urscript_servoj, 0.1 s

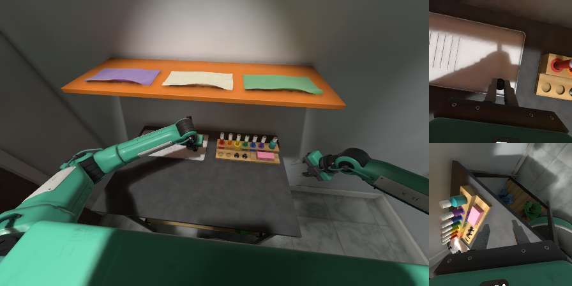R joints 42 76 -63 118 -106 48 85, 514 -342 94, 35 35 -87, -62 -61 -50, 50. L joints 52 36 -66 104 -137 85 59, 615 163 70, 34 0 -94, 0 -100 0, 16. Torso joints 661. Base. Head 6 49. Camera 133 7 669, 65 7 -75, 10 -100 0
servoj([0.7317, 1.3308, -1.0944, 2.0514, -1.8490, 0.8343, 1.4786]) # right
rq_move(138) # right
servoj([0.9034, 0.6339, -1.1551, 1.8066, -2.3852, 1.4887, 1.0262]) # left
rq_move(218) # left
set_torso([0.661])
set_base([0.000, 0.000, 0.0000])
set_head([0.0995, 0.8492])

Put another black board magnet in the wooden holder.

servoj([0.7315, 1.3312, -1.0943, 2.0513, -1.8479, 0.8335, 1.4776]) # right
servoj([0.9193, 0.5276, -1.1794, 1.7736, -2.4271, 1.5319, 1.0804]) # left
rq_move(227) # left
set_base([0.000, 0.000, 0.0001])
